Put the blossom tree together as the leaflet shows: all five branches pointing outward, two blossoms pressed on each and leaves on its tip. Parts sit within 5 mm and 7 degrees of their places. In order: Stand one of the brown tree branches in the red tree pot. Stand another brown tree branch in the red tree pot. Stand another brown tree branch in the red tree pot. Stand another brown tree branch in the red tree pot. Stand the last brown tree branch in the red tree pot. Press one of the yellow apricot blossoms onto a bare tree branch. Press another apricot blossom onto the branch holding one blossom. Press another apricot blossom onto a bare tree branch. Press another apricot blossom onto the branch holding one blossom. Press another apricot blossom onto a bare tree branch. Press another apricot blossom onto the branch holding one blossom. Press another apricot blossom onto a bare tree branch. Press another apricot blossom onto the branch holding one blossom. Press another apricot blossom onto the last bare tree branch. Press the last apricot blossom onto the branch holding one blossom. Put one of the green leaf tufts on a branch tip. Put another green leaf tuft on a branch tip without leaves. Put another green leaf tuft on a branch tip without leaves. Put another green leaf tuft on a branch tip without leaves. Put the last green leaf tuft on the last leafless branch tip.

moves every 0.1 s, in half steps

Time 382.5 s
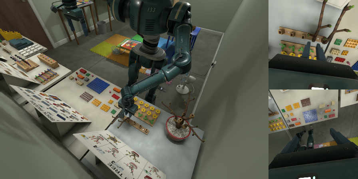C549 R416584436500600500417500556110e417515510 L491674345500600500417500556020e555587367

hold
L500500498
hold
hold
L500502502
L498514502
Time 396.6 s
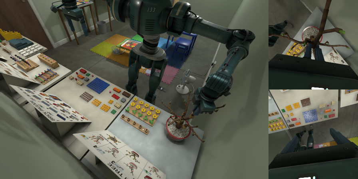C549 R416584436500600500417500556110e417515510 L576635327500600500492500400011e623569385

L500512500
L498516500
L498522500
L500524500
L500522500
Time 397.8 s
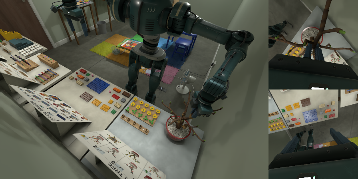C549 R416584436500600500417500556110e417515510 L576640327500600500492500400011e622570384

hold
L500500500
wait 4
L500500500500500500527
hold
hold
hold
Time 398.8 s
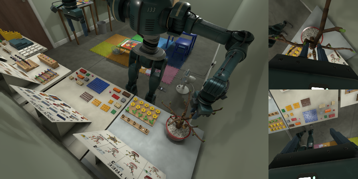C549 R416584436500600500417500556110e417515510 L576640327500600500492500400032e622570384

hold
hold
L500494500
L500482500
L500464502
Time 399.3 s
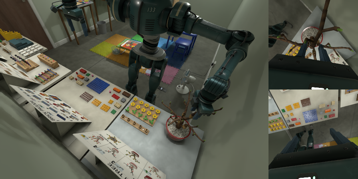C549 R416584436500600500417500556110e417515510 L576638327500600500492500400038e623569384

L498448502
L493446511500504500500
L484458527500508498500
L470472551500516494500
L454482576499528490500
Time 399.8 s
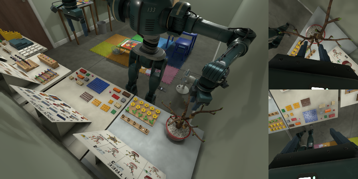C549 R416584436500600500417500556110e417515510 L571627335503600499483499402038e625568387

L443498591499542486500
L439518593497552482500
L439540583492558481500
L437562569490564481500
L438582551489566483500e450518456
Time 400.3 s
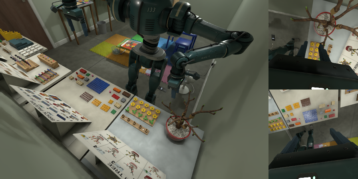C549 R416584436500600500417500556110e417515510 L556637357516598487436500423038e621570383

L440596531485568483500
L445604509483568485500
L449608492483566489500
L454608478481560493500
L457608469482554495500e448544480
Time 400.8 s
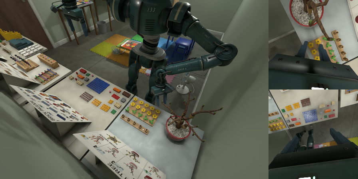C549 R416584436500600500417500556110e417515510 L542665357511592462404500472038e605580373

L463604463486546495500e453540484
L473590460488534499500e459534489
L483572467492522501500e472530496
L492546481496510500500
L497524490
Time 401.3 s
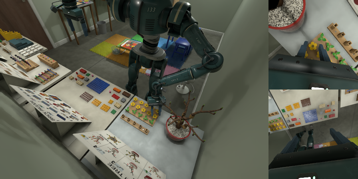C549 R416584436500600500417500556110e417515510 L537684350503588453400501495038e595589371

hold
L502502498
L502500500500500500500
hold
L500508500
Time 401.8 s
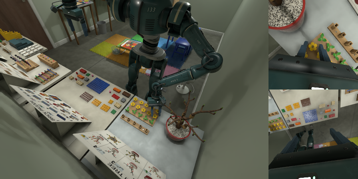C549 R416584436500600500417500556110e417515510 L537684350503588453400500495038e595590371

L500522502
L500530502
L498530502
L500520500
L500508500
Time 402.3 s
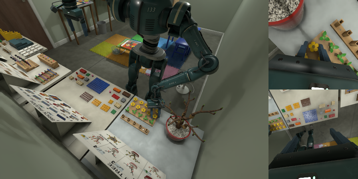C549 R416584436500600500417500556110e417515510 L537691350503588453400500494038e592593371

L500502500
hold
hold
L500500500500500500489
hold
hold
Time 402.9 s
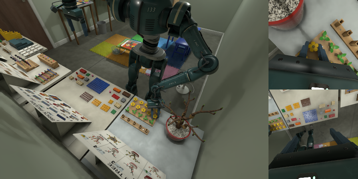C549 R416584436500600500417500556110e417515510 L537691350503588453400500494031e592593371

hold
L500490500
L500476500
L500450502
L497422508
L495402516e528454498
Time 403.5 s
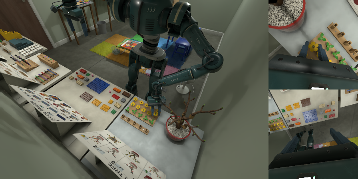C549 R416584436500600500417500556110e417515510 L536681351503588453400500495031e596589371

L494392525e526450498
L494390529500502500500
L496388526500504500500
L503388518500506498500
L512386501500508498500
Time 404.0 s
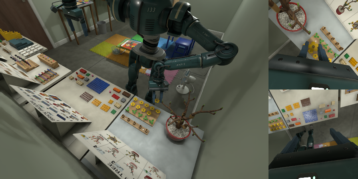C549 R416584436500600500417500556110e417515510 L536651357501588453400500498031e605577372

L524396478500508500500
L538410455500508500500
L551436434500510500500
L555468417500508500500
L551500418500506500500
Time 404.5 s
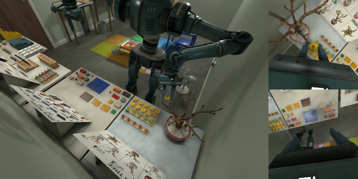C549 R416584436500600500417500556110e417515510 L546631344497588453400500506031e620569382

L539528435500506500500
L525540458
L510536481
L502524496
L500512500
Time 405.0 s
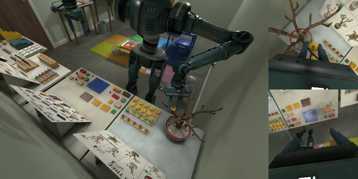C549 R416584436500600500417500556110e417515510 L551639334496588454400500508031e622570384

hold
hold
hold
L500502500
L500506498
L500510498
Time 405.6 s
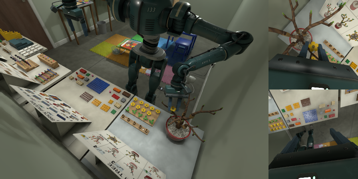C549 R416584436500600500417500556110e417515510 L551640334496588454400500508031e622571384

L500512498
L500512500
L500514500
L500514500
L500514502
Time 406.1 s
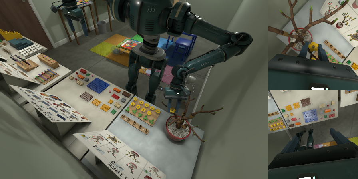C549 R416584436500600500417500556110e417515510 L551644333496588453400500508031e621571383

L500510502
L500506502
hold
hold
L500504502500500500515
L500504502500500500507
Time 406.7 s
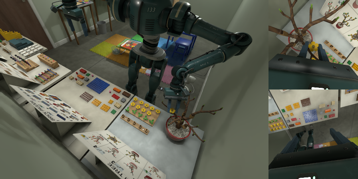C549 R416584436500600500417500556110e417515510 L552645334496588453400500508036e621572383

hold
hold
L500490500
L500474500
L500464506
L501464516502496500500
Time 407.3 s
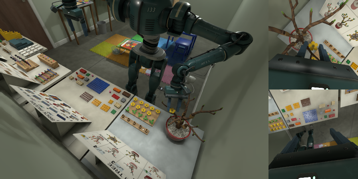C549 R416584436500600500417500556110e417515510 L552640334496588453400500508038e622571384

L503476542504490500500
L504492572508482499500
L501520590512470499500
L498552593514460501500
L488582577516454503500
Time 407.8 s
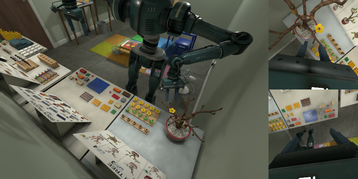C549 R416584436500600500417500556110e417515510 L552642353505592460401500487038e621572383

L480600556518450505500e444534456
L473612534519450507500e434540455
L467616517517452509500e433544461
L470612504515458509500
L478604500511468507500
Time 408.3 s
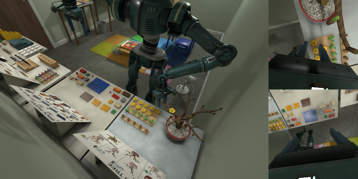C549 R416584436500600500417500556110e417515510 L545671361514597479416500446038e605583373

L486582499506480505500
L492554499502490504500
L498528498500496502500
L500512500
hold
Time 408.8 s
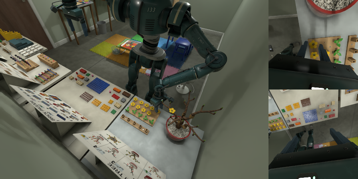C549 R416584436500600500417500556110e417515510 L543684361513598484422500438038e599590373

hold
hold
L500506500
L498520500
L498530500
L498530500
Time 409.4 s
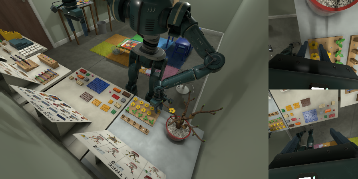C549 R416584436500600500417500556110e417515510 L543688361513598484422500438038e598592373

L500522500
hold
hold
hold
L500500498500500500489
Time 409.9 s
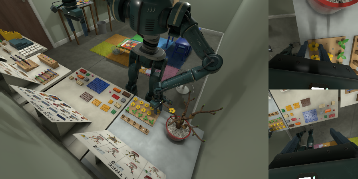C549 R416584436500600500417500556110e417515510 L543691361513598484422500438038e597593373

hold
L500500500
hold
L500490500
L500474500
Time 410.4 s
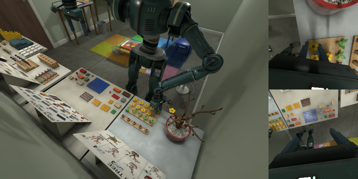C549 R416584436500600500417500556110e417515510 L543690361513598484421500438031e597593373

L498446500500504500500
L496418502500510500500
L494398504500522500500e532450501
L494388504500532500500e532446503
L496382502500540498500
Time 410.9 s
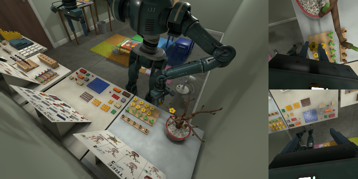C549 R416584436500600500417500556110e417515510 L542665362509598481411499454031e605582373

L500382500502546498500
L505384494502550498500
L513384483500550500500
L524396470500546500500
L534420455500538500500
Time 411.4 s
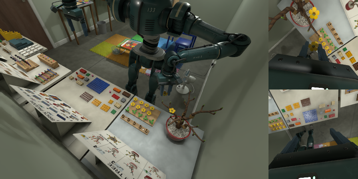C549 R416584436500600500417500556110e417515510 L545636357501598479400500495031e617571380

L540454449500528498500
L536494455500518498500
L525520468500512500500
L515530483500506500500
L505524494500504500500
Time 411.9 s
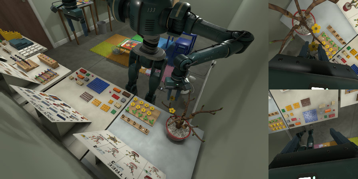C549 R416584436500600500417500556110e417515510 L552636349499598479400500508031e623570385

hold
hold
hold
L500502500
L500506500
L500512500
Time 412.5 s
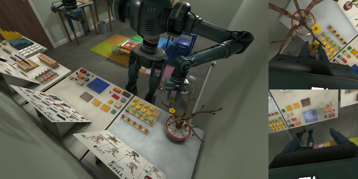C549 R416584436500600500417500556110e417515510 L552638348498598479400500509031e623570385

L500514500
L500514500
L500514500
L500514500
L500514500
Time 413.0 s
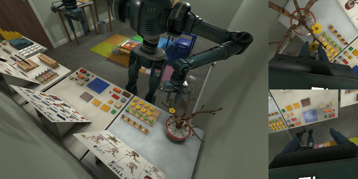C549 R416584436500600500417500556110e417515510 L552642348498598479400500509031e622571384

L500510500
hold
hold
L500504502500500500515
L500504502500500500507
hold
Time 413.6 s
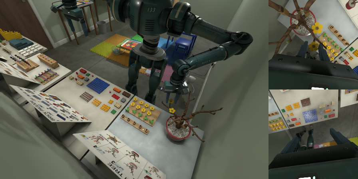C549 R416584436500600500417500556110e417515510 L552643349499598479400501509040e622571384

hold
L500496498
L500482498
L500468500
L493466507
